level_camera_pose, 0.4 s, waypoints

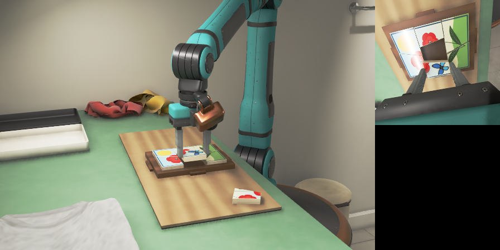R 11 402 1042, 0 100 0, 95 0 30, 57. Camera 459, 0 31 95, 100 1 0
R503601510500600500595500530057

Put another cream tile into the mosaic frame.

R503601510500600500596500529052
